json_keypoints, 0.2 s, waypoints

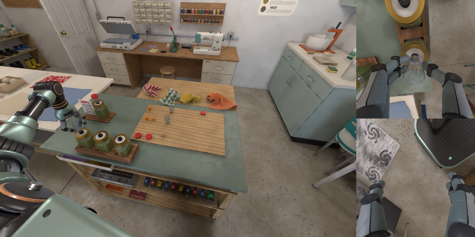R 51 -300 640, -18 -4 -98, 61 78 -15, 126, tips 0 -75 146, 12 74 147, -12 74 147. L 402 714 1038, 1 -1 -100, -100 3 -1, 23, tips 0 20 144, 12 -20 146, -12 -20 146. Base. Camera 128 32 1588, 67 26 -69, 37 -93 0
{"right": {"points": [72.5, -294.5, 757.6, 6.6, -356.7, 650.3, 95.7, -242.9, 629.0], "thumb": [0.0, -74.9, 145.6], "index": [11.5, 73.7, 146.7], "middle": [-11.5, 73.7, 146.7]}, "left": {"points": [401.7, 714.4, 1158.2, 380.7, 714.3, 1038.1, 424.0, 712.8, 1038.3], "thumb": [0.0, 20.4, 144.2], "index": [11.5, -20.0, 146.1], "middle": [-11.5, -20.0, 145.8]}, "base": [0.0, 0.0, 0.000]}

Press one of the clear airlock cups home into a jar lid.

{"right": {"points": [72.3, -294.5, 757.6, 6.5, -356.8, 650.2, 95.5, -242.9, 629.1], "index": [11.5, 73.6, 146.8], "middle": [-11.5, 73.6, 146.8]}, "left": {"points": [402.0, 714.1, 1152.8, 388.4, 713.8, 1032.8, 416.8, 712.8, 1032.9], "thumb": [0.0, -8.1, 131.0], "index": [11.5, 5.6, 135.1], "middle": [-11.5, 4.6, 135.8]}, "base": [0.0, 0.0, 0.001]}
